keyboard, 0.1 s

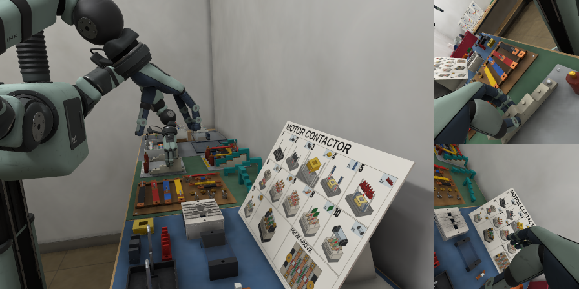R -95 90 528, -1 100 0, 89 1 46, 81, tips 13 -10 103, 18 89 104, 3 90 105, -11 90 102. L -212 351 1168, 0 100 5, -19 -5 98, 13, tips 13 -26 104, 20 -51 105, 5 -51 105, -9 -36 47. Base. Camera 394, -1 23 97, 100 4 0

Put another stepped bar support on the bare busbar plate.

L> f2 x13
